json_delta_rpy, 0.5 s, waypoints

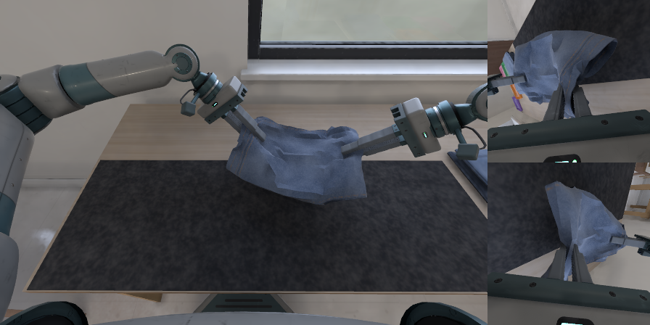R 480 -274 157, 16 68 -72, 17 70 70, 12. L 534 -39 155, -17 -67 -72, 17 70 -69, 16. Base. Head 0 52. Camera 131 -1 556, 62 0 -79, 0 -100 0

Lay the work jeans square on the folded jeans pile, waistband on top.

{"right": {"position": {"x": 0.5, "y": 22.9, "z": 1.1}, "rotation": {"roll": 0.2, "pitch": 0.1, "yaw": -0.2}, "grip": 0.05}, "left": {"position": {"x": 0.5, "y": 23.8, "z": 1.6}, "rotation": {"roll": -0.2, "pitch": -0.1, "yaw": -0.1}, "grip": 0.06}, "base": {"forward": -0.5, "left": -19.7, "turn_left": 0.0}}
